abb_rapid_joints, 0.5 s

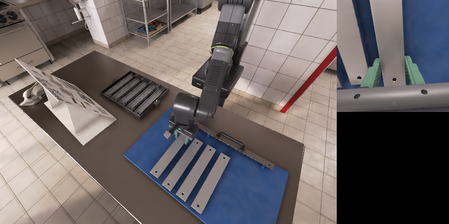R joints -14 49 76 0 55 16, 622 72 908, 0 0 -100, -4 -100 0, 39. Torso joints 480. Base. Camera 923 223 1510, -51 -37 -78, -57 82 -2
MoveAbsJ [-13.9,49.1,75.7,0.0,54.9,16.3], vmax, fine, tool0;
g_MoveTo 39.5;
Set_torso [479.9];
Set_base [0.0,0.0,0.0];

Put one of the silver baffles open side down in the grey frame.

MoveAbsJ [-13.9,44.4,73.0,0.0,62.4,16.3], vmax, fine, tool0;
g_MoveTo 0.0;
Set_base [0.2,0.2,0.0];
